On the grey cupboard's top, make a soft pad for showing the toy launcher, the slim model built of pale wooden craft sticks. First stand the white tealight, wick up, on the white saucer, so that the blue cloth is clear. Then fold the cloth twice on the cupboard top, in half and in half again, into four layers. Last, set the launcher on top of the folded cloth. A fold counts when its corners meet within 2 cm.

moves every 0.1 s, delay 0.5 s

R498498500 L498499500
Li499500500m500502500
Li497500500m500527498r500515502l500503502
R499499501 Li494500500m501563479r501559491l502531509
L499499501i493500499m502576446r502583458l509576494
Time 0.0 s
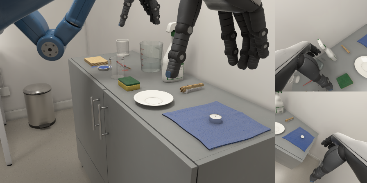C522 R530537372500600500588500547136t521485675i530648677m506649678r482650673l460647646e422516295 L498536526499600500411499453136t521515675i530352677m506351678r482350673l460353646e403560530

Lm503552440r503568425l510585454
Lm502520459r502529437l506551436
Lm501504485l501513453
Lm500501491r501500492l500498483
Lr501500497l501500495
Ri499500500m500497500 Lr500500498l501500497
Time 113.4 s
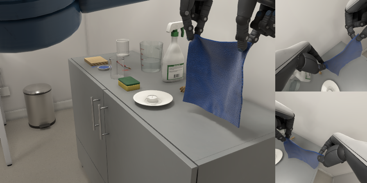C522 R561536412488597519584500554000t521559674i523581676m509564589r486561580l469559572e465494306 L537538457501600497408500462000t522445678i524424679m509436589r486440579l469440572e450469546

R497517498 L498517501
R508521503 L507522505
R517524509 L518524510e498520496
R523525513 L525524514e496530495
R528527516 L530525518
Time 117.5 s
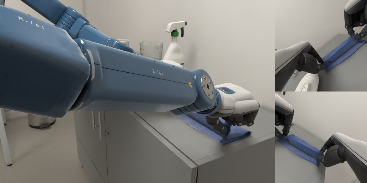C522 R556593409523591535577461551000t521560674i523582676m509564589r486561580l469559572e447507300 L531595454535592514414538466000t522444678i524424679m509436589r486440579l469440572e425538533

R498498499 L498498501
hold
hold
hold
R505486505499500502500 L504486503499500502500
R511474509498500505500 L510474505497500505500
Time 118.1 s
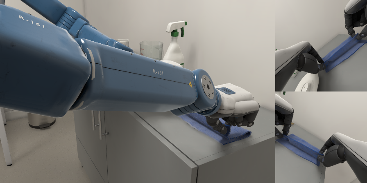C522 R556593409523591535577461551000t521560674i523582676m509564589r486561580l469559572e447507300 L530595454536592514414538466000t522444678i524424679m509436589r486440579l469440572e425538533

R516467511497500506500e533468506 L515469508496500506500e513482503
R514474509496500507500e526478508 L514476509496500507500
R513478509496500507500e520492510 L514479509497500507500
R515477508496500507500e517502512 L515479508496501507500e516477503
R521477512496500509500e518521520 L522477512495500509500e524462506
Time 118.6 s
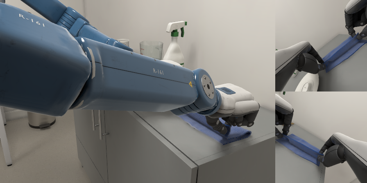C522 R558589411520592534578464551000t521560674i523582676m509564589r486561580l469559572e452502300 L532590455533593513413536465000t522444678i524424679m509436589r486440579l469440572e427537534

R527476517495500511500e522537531 L529476518494500511500e528452507
R527481519495499510500e524538536 L530480518495500510500e522462501
R522489515496499508500 L524488515496500508500e510483494
R509498506498500503500 L508499507e501501492
R495505498500501498500 L494506499500500499500
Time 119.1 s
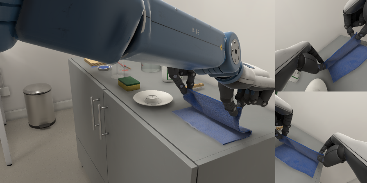C522 R566579414508596527582479553000t521560674i523582676m509564589r486561580l469559572e462498305 L540580458520598507409521464000t522444678i524424679m509436589r486440579l469440572e434525537

R482514491502501493500 L481514492503500493500
R476520487504501490500 L476519488505500490500
R475525486505500489500 L475525487505500489500
R476527488506500489500 L477528488505500489500e489520494
R484520492504500492500 L484521493504500492500
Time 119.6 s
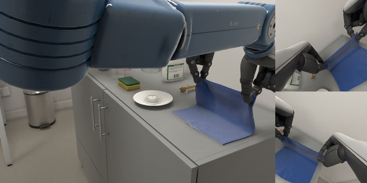C522 R575576419497598522583491554000t521560674i523582676m509564589r486561580l469559572e469508315 L549577463509600501408509463000t522445678i524424679m509436589r486439579l469440572e439517537

hold
R498500501 L499500501
R499498501500500501500
hold
hold
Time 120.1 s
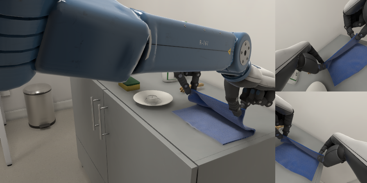C522 R565586414512595529581474553000t521560674i523582676m509564589r486561580l469559572e457506305 L540587458525597509410526464000t522444678i524424679m509436589r486439579l469440572e433526537

hold
hold
hold
R498499503 L499499502
hold
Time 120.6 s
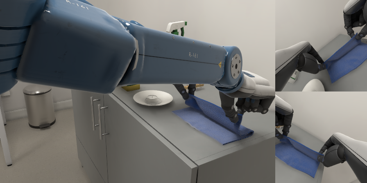C522 R565587414513595530581473553000t521560674i523582676m509564589r486561580l469559572e457506305 L539588458526596509411527465000t522444678i524424679m509436589r486439579l469440572e433527536

L499499502
hold
R497498500
hold
R495502499500500499500 L495502499
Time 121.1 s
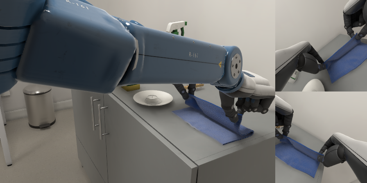C522 R565587415513595530581473553000t521560674i523582676m509564589r486561580l469559572e457507306 L539588458526596509411527464000t522444678i524424679m509436589r486439579l469440572e433527537

R490510496501500497500 L489510496501500498500
R484517493502500496500 L484517493502500496500
R482519491502500496500 L483519491502500496500e487523489
R484516492 L485516492e485525488
R487513494 L487513494
R491508497 L491508497
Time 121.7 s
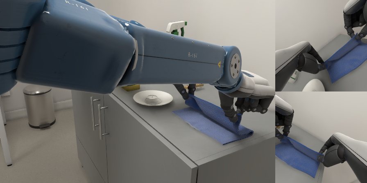C522 R564588414513595530580472553000t521560674i523582676m509564589r486561580l469559572e455507305 L538589458526596509411527464000t522444678i524424679m509436589r486439579l469440572e432528537

R494504498
R497500500 L497501500
hold
hold
hold
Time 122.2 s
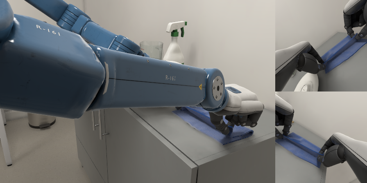C522 R557596411517593532579467552000t521560674i523582676m509564589r486561580l469559572e449511303 L532597454530595511412532465000t522444678i524424679m509436589r486439579l469440572e427537534

hold
L499499500
R499498500
L499499499
hold
R498498500 L499499500
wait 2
R498496501t501502499i500496499m500500503r500499502l501499502 L499497501t500487496i501512496m500501503r500500502l501501502
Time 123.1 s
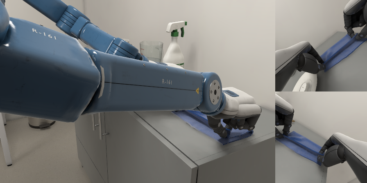C522 R557597410517593532579468552000t521560674i523582676m509564589r486561580l469559572e449511303 L531598454530595511412532465000t522444678i524424679m509436589r486439579l469440572e426537533

R498495501t500493501i499501501m500499505r500497508l501499505 L499496501t499500498i499499498m500501508r500501505l501501505
R498494500t500486502i499505502m500498513r500498508l502496508 L498495500t499509499i498490499m500504512r500503512l501503510
R497495500t500488502m500499507r500499505l501498506 L497496500t500499499i500499499m500501507r500502507l501502506
R497496500t500491501i499505501r500500503l500499503 L497496500t500499500m500500503l500501503
R496497500t500497500i499501500m499500503r500500503l500500503 L498497500t500501500i500499500m500500503r500500503l500500502
R494498499t500497500i499503500m499500503r500500503 L496497498t500508500i499493500m500500503
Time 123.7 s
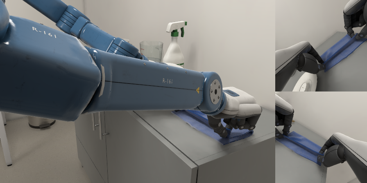C522 R557596410517593532579468552000t521556675i523583677m509563593r486559585l469558576e448511302 L531598454530595511412532465000t521445677i523422679m509438595r486441584l469442576e427537533

R492497498499500501500t500499500i500501500m500500503r500500503l501500503 L493497496499500501500t500501500i500499500m500500503l500500502
R488497496498500503500t500497501i500503500m500500503r500499502l501500502 L488497494499500503500t500502500i500498500m500499503r500501502l500501502
R485495494498500504500i500501500r500499502 L485497494498500504500t500501500i500499500
R482495492498500505500t500497500i499502500m500500502l500500501 L483494492498500504500t500506500i499494500l501501501e501500498
R482491492498500505500t500499500r500499501 L483491492498500505500t500501500i499499500
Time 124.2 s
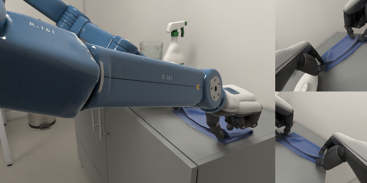C522 R556595410517593532579468552009t521545676i522588678m509562602r486559591l470556582e448510301 L531597454530595511412532465000t521449677i523418678m509439603r486442592l469444582e427537534

R486483494497500506500t500497500i499503500 L487483493497500506500t500503500i499497500
R489476497496500507500i500503500 L491477496496500508500t500505500i499495500
R494480499496500506500 L495480499497500506500t500508500i499492500
R496489500
hold
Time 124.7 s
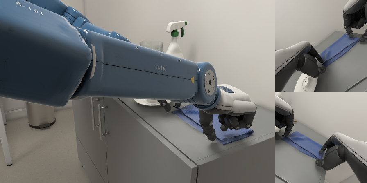C522 R549593406511595529581474553015t521541677i521591678m509562605r486557593l470555585e447502298 L524595450524597508410525464007t521454677i522414678m509438606r486443594l470445584e426538534

R498498500
L499498500i500499500
hold
hold
L501499502499500502500
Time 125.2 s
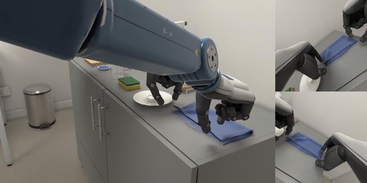C522 R547587405504597525583483553018t521539677i522594678m509562605r486557594l470555585e451491296 L521589449516599505408517463017t521461677i521407678m509438606r486443594l470445584e427536534

L503499503497500505500e505494498
L507500504495500509500e511486500
L509500505494500512500e516478502
L511499507493500514500e519473503
L511499507492500515500e518473502
L507506505493500512500e511484499
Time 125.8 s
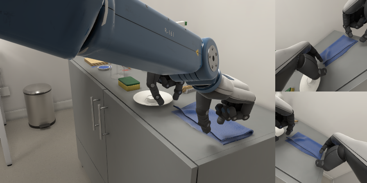C522 R547587405504597525583483553018t521539677i522594678m509562605r486557594l470555585e452491296 L522589449513599503408514463018t521461677i522407678m509438606r486443594l470445584e427536534

L501515502495500509500e503497495
L496519500
L495516499499500501500
L495510499
hold
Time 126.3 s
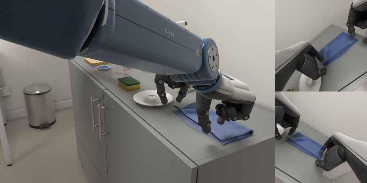C522 R547587405504597525583483553018t521539677i522594678m509562605r486557594l470555585e451491296 L526590450492599493408490463018t521461677i522406678m509438606r486443594l470445584e434525536

L498496500
L498491500
L497483501e508486504
L495476502e512477509
L493474503e511477510
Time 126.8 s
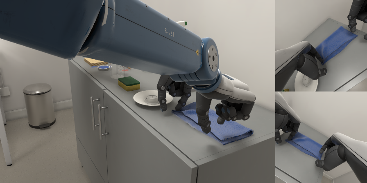C522 R547587405504597525583483553018t521539677i522594678m509562605r486557594l470555585e451491296 L524597450487599490408484463018t521461677i522407678m509438606r486443594l470445584e433528535

L492478503
L494486502
hold
hold
hold
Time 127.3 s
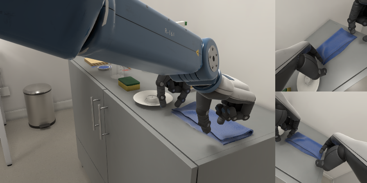C522 R547587405504597525583483553018t521539677i522594678m509562605r486557594l470555585e452491296 L523591450488599490408485463018t521461677i522407678m509438606r486443594l470445584e436521539

hold
R499498503500496500500t501498500i500502500 L494490504
R500497505499492499500t501494500i500506500 L490481508
R503495506498489498500t500491500i499509500 L486473515500502499500
R502495507498486498500t500490500i500511500 L482472520501503499500
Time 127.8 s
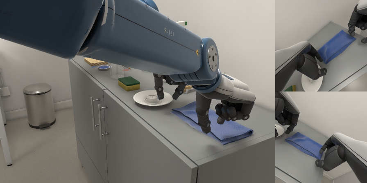C522 R547587405504597525583483553018t521539677i522594678m509562605r486557594l470555585e451491296 L522587451487599490408484463018t521461677i522407678m509438606r486443594l470445584e436520540

R504494509498484498500t500490500i500510500 L477472527501506499500e492488535
R504494510498483498500t500494500i500506500e505527510 L474475534501509498500e487487543
R504495512498482499500 L472477541502511498500e481487549
R503495512497481499500 L470478542502511498500e477488549
R504494512497480498500 L470478542502511498500e474486550
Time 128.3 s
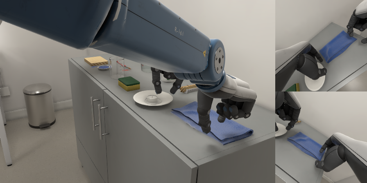C522 R548587407503597523576483563029t521532677i521601678m509562605r486557594l470555585e457487298 L518579455488599490408485464018t521461677i522407678m509438606r486443594l470445584e435518548

R504495511497480498500 L470478543502512498500e471485550
R505496511497480498500 L470478543502512498500e468484549
R505495511497481498500 L470477543501511497500e465482547
R504495512497481498500 L471478541501511498500
R504495511497481498500 L473480539502510498500
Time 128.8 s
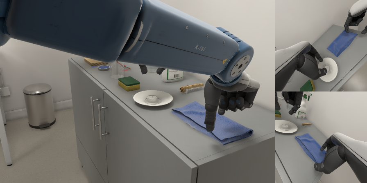C522 R550585411499598519552485584040t521524677i522609678m509562605r486557594l470555585e459500304 L506567473493600495403492479018t521461677i522407678m509438606r486443594l470445584e425511572

R504496511497480498500 L478484531502509499500
R505496511497481498500 L484488523501506499500
R505496512496481498500 L490492513500504500500
R504497511496481498500 L494496506
R504496511496481498500
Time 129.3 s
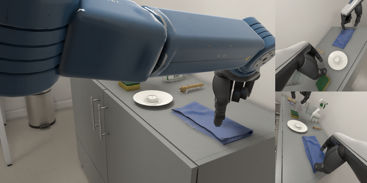C522 R553584417497599513520487597040t521524677i522609678m509562605r486557594l470555585e466511315 L492557494498600499400498498018t521461677i522407678m509438606r486443594l470445584e407503595

R504496511496481498500
R504495512496481498500
R504495512496480498500
R500502515497483499500
R495511521497487499500
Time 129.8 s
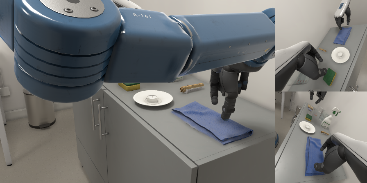C522 R556583422498600507486492599040t521524677i521609678m509562605r486557594l470555585e476517328 L487553502500600500400500506018t521461677i522407678m509438606r486443594l470445584e400501602

R491519521497492499500
R491518518
R493511510
R495504505
hold
